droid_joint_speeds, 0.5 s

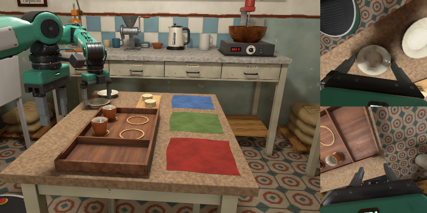R joints 88 17 -79 90 -92 100 -118, 593 -8 140, 0 0 -100, 18 -98 0, 60. L joints 75 87 -84 129 84 -83 22, 400 418 31, 0 0 -100, 34 94 0, 110. Torso joints 533. Base. Camera 1058 -435 373, -37 87 -34, 92 39 1

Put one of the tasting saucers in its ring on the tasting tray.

[0.00, 0.00, 0.00, 0.00, 0.00, 0.00, 0.00, 0.45, -0.05, -0.02, -0.03, -0.02, -0.05, 0.06, 0.00, 0.00, 0.000, 0.000, 0.000, 0.000]
